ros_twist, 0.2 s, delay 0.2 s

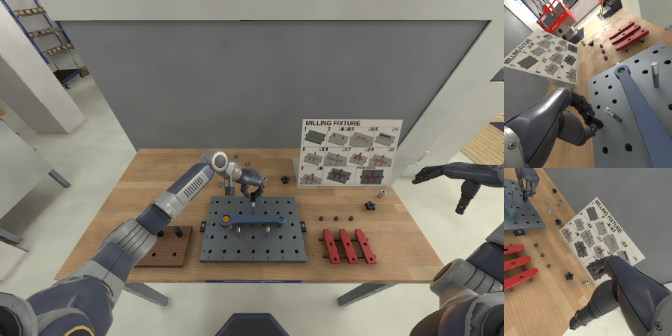R 431 -541 1094, 0 0 -100, 90 43 0, 96, tips 15 -12 123, 21 106 124, 4 106 125, -13 107 122, -28 104 102. L 549 -6 931, 1 -4 -100, -26 97 -5, 14, tips 15 -31 124, 24 -60 125, 6 -60 125, -10 -43 56, -22 -42 51. Base. Head 0 46. Camera 115 -2 1531, 70 0 -72, 0 -100 0

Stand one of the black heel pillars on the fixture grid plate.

right_twist: {linear: {x: 0.000, y: 0.000, z: 0.000}, angular: {x: 0.00, y: 0.00, z: 0.00}}
right_gripper: {position: 0.096}
right_thumb: {thumb_x: 0.000, thumb_y: 0.000, thumb_z: 0.000}
right_index: {index_x: 0.000, index_y: 0.000, index_z: 0.000}
right_middle: {middle_x: 0.000, middle_y: 0.000, middle_z: 0.000}
right_ring: {ring_x: 0.000, ring_y: 0.000, ring_z: 0.000}
right_little: {little_x: 0.000, little_y: 0.000, little_z: 0.000}
left_twist: {linear: {x: 0.002, y: 0.003, z: -0.004}, angular: {x: 0.00, y: 0.00, z: 0.00}}
left_gripper: {position: 0.000}
left_thumb: {thumb_x: 0.000, thumb_y: 0.000, thumb_z: 0.000}
left_index: {index_x: 0.000, index_y: 0.000, index_z: 0.000}
left_middle: {middle_x: 0.000, middle_y: 0.000, middle_z: 0.000}
left_ring: {ring_x: 0.000, ring_y: 0.000, ring_z: 0.000}
left_little: {little_x: 0.000, little_y: 0.000, little_z: 0.000}
cmd_vel: {linear: {x: 0.000, y: 0.000}, angular: {z: 0.00}}
head: {pan: 0.00, tilt: 0.00}
